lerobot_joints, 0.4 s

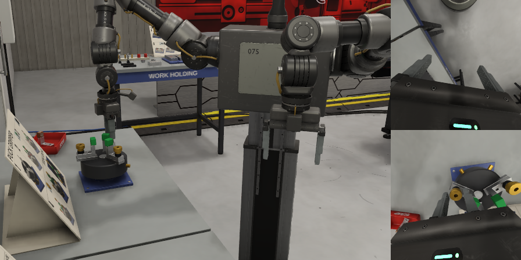R joints -9 131 -49 136 -22 -1 166, 214 -541 142, 0 0 -100, 74 67 0, 34. L joints 111 11 -100 90 -84 20 169, 534 87 256, 0 0 -100, 0 100 0, 110. Torso joints 796. Base. Camera 1514 97 651, -92 -23 -33, -25 97 1
{"right_j1.pos": -9.0, "right_j2.pos": 130.6, "right_j3.pos": -48.8, "right_j4.pos": 135.7, "right_j5.pos": -22.1, "right_j6.pos": -1.4, "right_j7.pos": 166.3, "right_grip.pos": 31, "left_j1.pos": 110.8, "left_j2.pos": 10.7, "left_j3.pos": -100.3, "left_j4.pos": 90.0, "left_j5.pos": -83.7, "left_j6.pos": 20.5, "left_j7.pos": 168.6, "left_grip.pos": 100, "t1.pos": 795.7, "forward.pos": 0.0, "left.pos": 0.0, "turn_left.pos": 0.0}

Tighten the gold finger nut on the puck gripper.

{"right_j1.pos": -2.5, "right_j2.pos": 139.1, "right_j3.pos": -50.0, "right_j4.pos": 137.3, "right_j5.pos": -23.0, "right_j6.pos": 7.3, "right_j7.pos": 165.7, "right_grip.pos": 31, "left_j1.pos": 110.8, "left_j2.pos": 10.8, "left_j3.pos": -100.3, "left_j4.pos": 90.2, "left_j5.pos": -83.7, "left_j6.pos": 20.4, "left_j7.pos": 168.6, "left_grip.pos": 100, "t1.pos": 796.1, "forward.pos": 0.0, "left.pos": 0.0, "turn_left.pos": 0.0}
